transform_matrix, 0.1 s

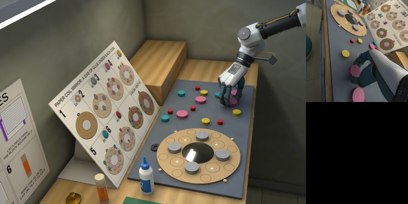R 301 -562 26, 2 1 -100, 78 63 3, 33, tips 15 20 124, 23 69 126, 6 69 125, -10 41 57, -21 41 51. Base. Camera 465 486 684, 10 -84 -53, -99 -8 -7
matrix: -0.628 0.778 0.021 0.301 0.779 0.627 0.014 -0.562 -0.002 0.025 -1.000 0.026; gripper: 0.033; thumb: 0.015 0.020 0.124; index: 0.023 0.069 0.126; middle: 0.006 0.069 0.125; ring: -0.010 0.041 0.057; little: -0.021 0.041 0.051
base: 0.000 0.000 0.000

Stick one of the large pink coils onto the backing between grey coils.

matrix: -0.628 0.778 0.022 0.301 0.779 0.627 0.014 -0.562 -0.002 0.026 -1.000 0.029; gripper: 0.019; thumb: 0.015 0.032 0.122; index: 0.023 0.064 0.125; middle: 0.006 0.063 0.123; ring: -0.011 0.042 0.056
